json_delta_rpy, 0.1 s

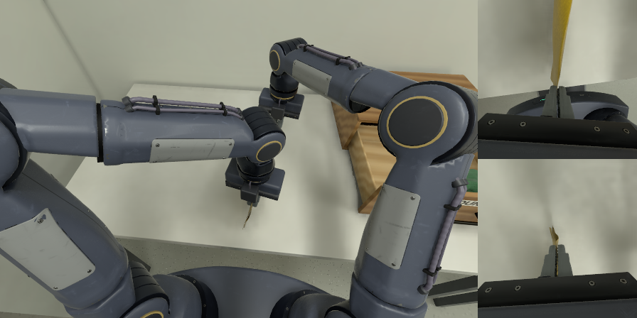R 539 -52 159, 0 0 -100, -22 -98 0, 2. L 296 1 158, 1 -2 -100, -22 -98 1, 2. Base. Camera 47 9 637, 61 6 -79, 10 -99 0

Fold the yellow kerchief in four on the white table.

{"right": {"position": {"x": 0.0, "y": 1.1, "z": 0.1}, "grip": 0.00}, "left": {"position": {"x": 0.3, "y": 1.8, "z": 0.4}, "grip": 0.05}}
